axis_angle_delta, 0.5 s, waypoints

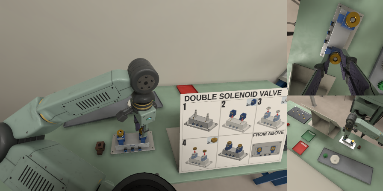R 472 8 102, 0 0 -100, 88 47 1, 25. Base. Camera 241 1 475, 77 1 -64, 1 -100 0

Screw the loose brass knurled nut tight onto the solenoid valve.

position: 0.1 0.0 0.0; rotation: 0.00 0.00 1.00 31.5; gripper: 4.0
base: 0.0 0.0 0.0
